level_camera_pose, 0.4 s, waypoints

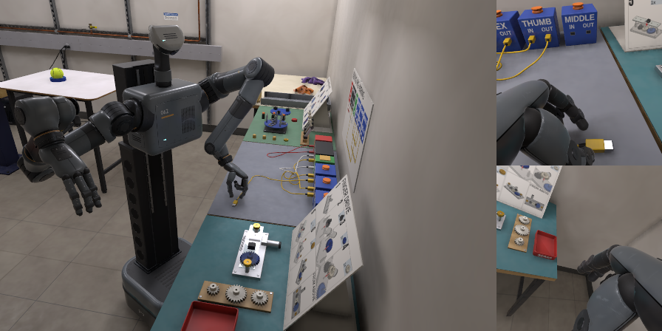R -400 473 711, 0 100 0, 78 0 -63, 96, tips 17 -13 122, 29 106 123, 6 107 125, -18 107 121. L -17 753 1179, -8 86 -50, -99 -12 -6, 11, tips 16 -27 124, 25 -65 124, 6 -44 75, -13 -40 67. Base. Camera 789, 2 46 89, 100 -4 0
R400618428500600500578500437096t500500500i500500500m500500500r500500500 L496688545492586450401488494011t500500500i500500500m500500500r500500500 B500500500

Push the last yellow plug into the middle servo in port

L495693543492587451401487494011t500500499
